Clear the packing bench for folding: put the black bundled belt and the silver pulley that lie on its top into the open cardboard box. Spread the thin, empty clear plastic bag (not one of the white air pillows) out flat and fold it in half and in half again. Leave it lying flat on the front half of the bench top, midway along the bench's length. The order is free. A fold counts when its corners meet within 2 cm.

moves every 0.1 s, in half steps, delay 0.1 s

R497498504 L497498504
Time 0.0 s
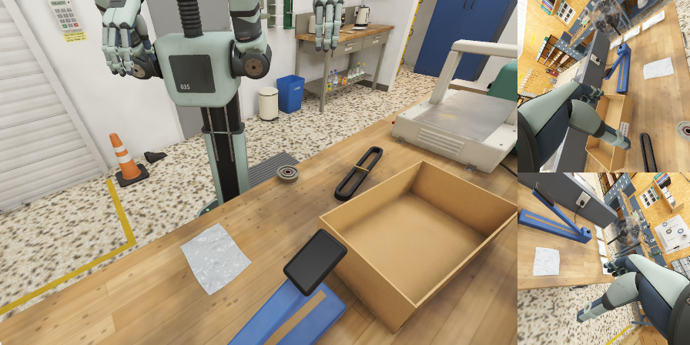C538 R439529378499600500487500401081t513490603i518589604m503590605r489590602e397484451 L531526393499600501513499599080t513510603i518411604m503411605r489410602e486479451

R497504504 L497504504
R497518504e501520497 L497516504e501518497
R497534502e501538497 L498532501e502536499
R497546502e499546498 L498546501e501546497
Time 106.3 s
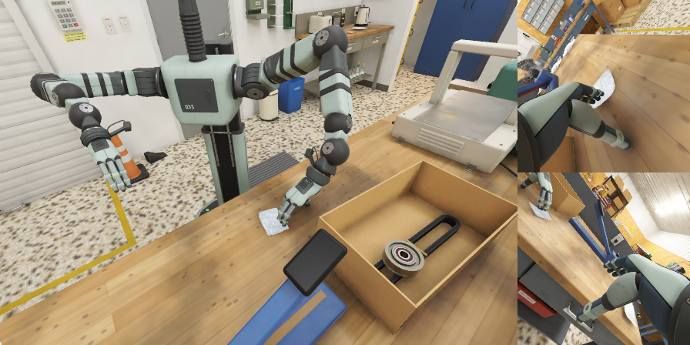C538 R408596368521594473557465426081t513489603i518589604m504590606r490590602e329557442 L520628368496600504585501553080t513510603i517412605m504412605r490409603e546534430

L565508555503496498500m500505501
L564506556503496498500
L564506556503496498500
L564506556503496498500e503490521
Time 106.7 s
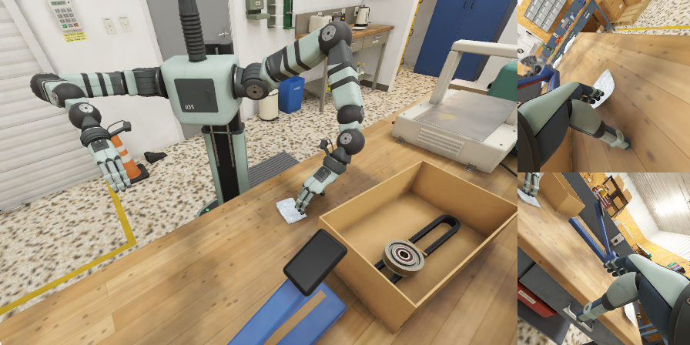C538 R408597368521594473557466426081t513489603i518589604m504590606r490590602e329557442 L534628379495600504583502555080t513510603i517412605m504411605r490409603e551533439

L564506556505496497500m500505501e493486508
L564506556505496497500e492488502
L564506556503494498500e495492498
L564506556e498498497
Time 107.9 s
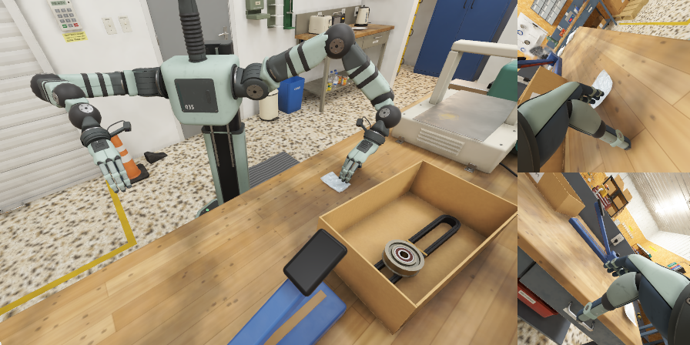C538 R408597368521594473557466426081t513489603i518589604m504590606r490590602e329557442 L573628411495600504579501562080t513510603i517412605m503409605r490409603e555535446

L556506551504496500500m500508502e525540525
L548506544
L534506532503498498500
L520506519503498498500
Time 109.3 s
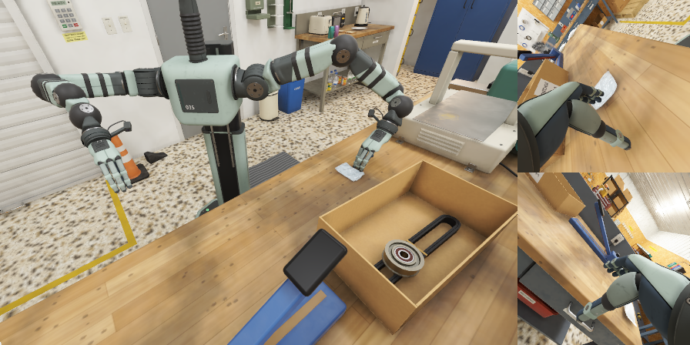C538 R409597368521594473557466426081t513489603i518589604m504590606r490590602e329557442 L586625421495600505577501564080t513510603i517412605m504417606r490410603e561542454

L488456520499474498500
L488464523498468497500m500495499
L487468526498466497500
L487468526498466497500
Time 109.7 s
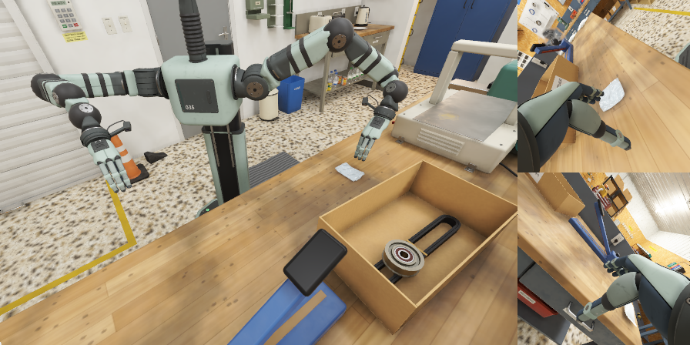C538 R408596368521594473557466426081t513489603i518589604m504590606r490590602e329557442 L584616425497600504564499577080t513511603i517412605m503412605r490410603e556531454

L487468526496464497500
L487468526496464497500
L487468526498466497500e467464494
L486470524499468498500e468470484
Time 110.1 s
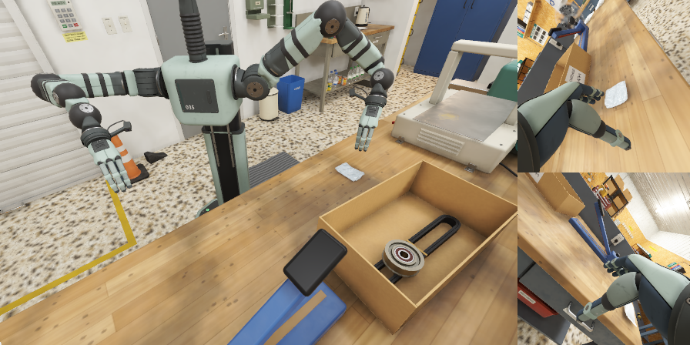C538 R409597368521594473557466426081t513489603i518589604m504590606r490590602e329557442 L582609430499600501541500591080t513511603i517412605m504411605r490410603e548521454

L490476519499474498500e474478487
L492484514499482498500e483484494
L496492509e490492499
L498496505500496500500e497498499
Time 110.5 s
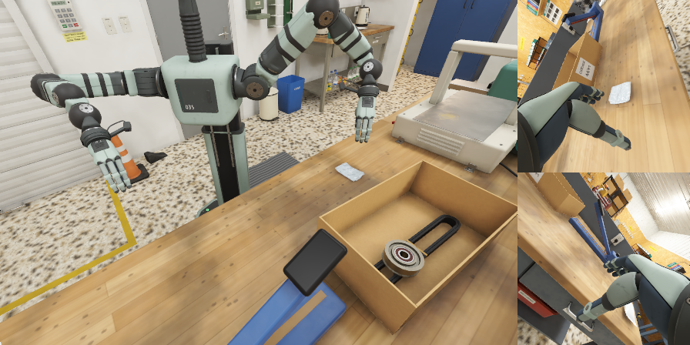C538 R408597368521594473557466426081t513489603i518589604m504590606r490590602e329557442 L580604433500600500523500597080t513511603i517412605m504411605r490410603e543516452

hold
hold
hold
hold
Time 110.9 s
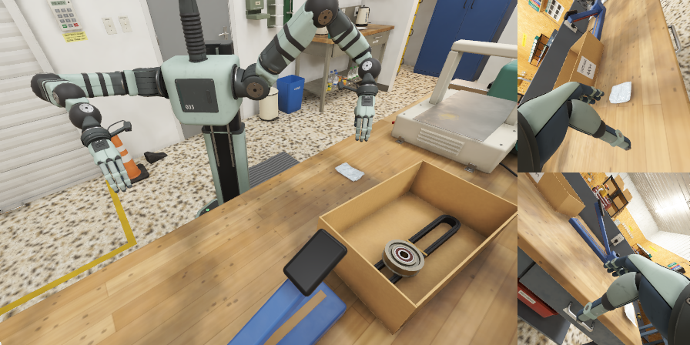C538 R409596368521594473557466426081t513489603i518589604m504590606r490590602e329557442 L580604434500600500521500598080t513511603i517412605m504411605r490410603e542515452

hold
hold
hold
hold
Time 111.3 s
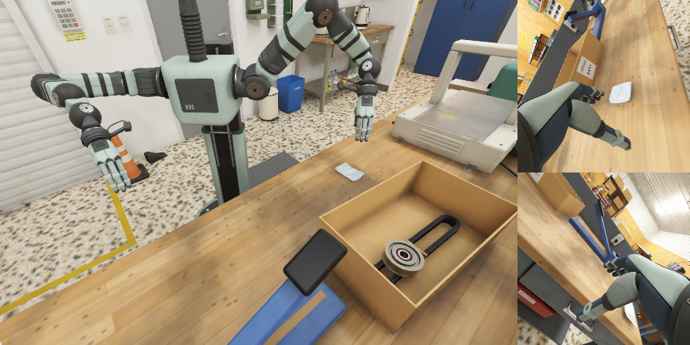C538 R409597368521594473557466426081t513489603i518589604m504590606r490590602e329557442 L580604434500600500521500598080t513511603i517412605m504411605r490410603e542515452

hold
hold
hold
hold
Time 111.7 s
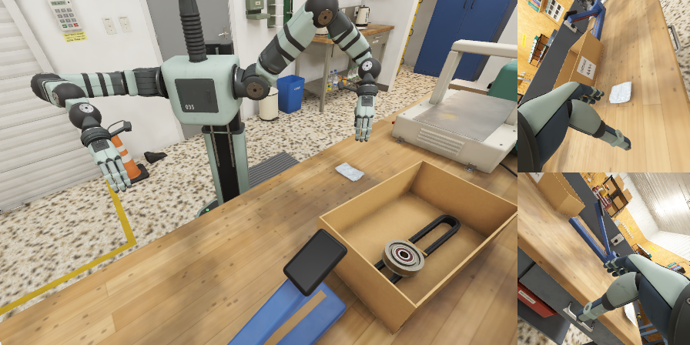C538 R409597368521594473557466426081t513489603i518589604m504590606r490590602e329557442 L580604434500600500521500598080t513511603i517412605m504411605r490410603e542515452

done
